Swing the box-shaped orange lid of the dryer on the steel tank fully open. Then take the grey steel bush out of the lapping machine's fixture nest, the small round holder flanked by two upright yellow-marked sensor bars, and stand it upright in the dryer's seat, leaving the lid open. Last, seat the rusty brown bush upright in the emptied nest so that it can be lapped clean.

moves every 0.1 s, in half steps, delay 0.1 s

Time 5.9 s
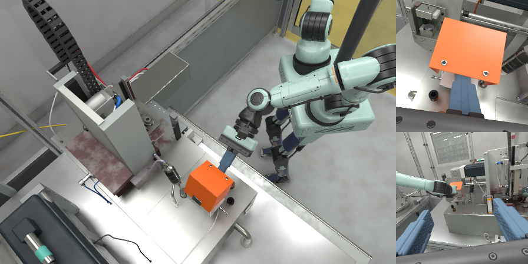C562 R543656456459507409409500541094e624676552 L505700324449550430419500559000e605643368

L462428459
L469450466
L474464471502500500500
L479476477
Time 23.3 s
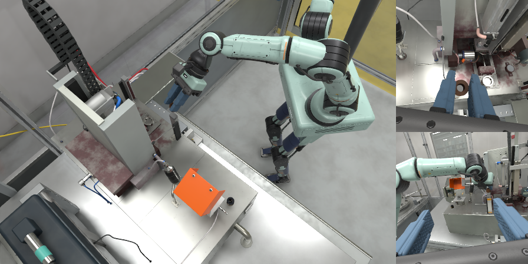C562 R543656456459507409409500541094e624676552 L467692378441570460444501583023e576649380

L410570581495516509500
L436602561495514511500
L459626542493512511500
L479632525495510511500
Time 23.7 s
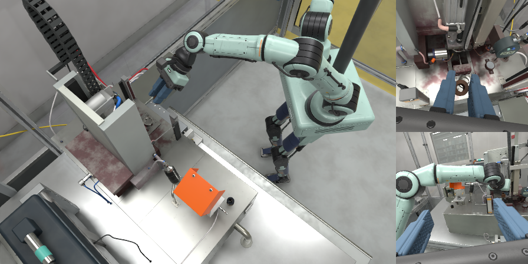C562 R543656456459507409409500541094e624676552 L454702390435566463451500587023e563655388

L492628515495508509500
L497604508
L501580506499504504500
L501548504
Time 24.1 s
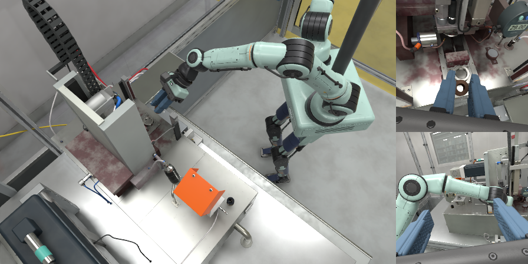C562 R543656456459507409409500541094e624676552 L452721393431562464454501589023e559658391

hold
hold
hold
hold
